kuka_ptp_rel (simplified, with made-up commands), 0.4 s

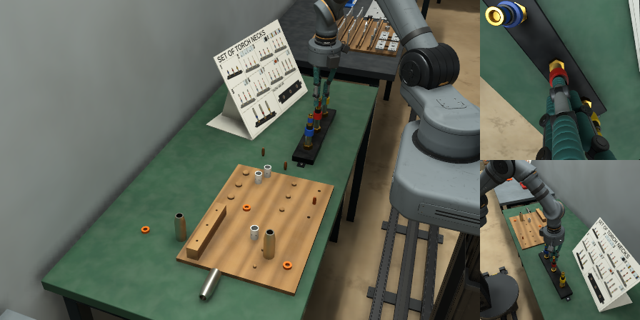R joints 62 -21 43 98 -12 44 -151, 429 -402 137, 0 0 -100, 99 15 0, 15. Torso joints 872. Base. Camera 168 997 892, 29 -76 -58, -93 -36 0

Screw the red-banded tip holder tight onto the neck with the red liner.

PTP_REL {A1 1.17, A2 -1.72, A3 0.40, A4 -0.65, A5 -0.18, A6 0.49, A7 22.39}
GRIP(0.1)
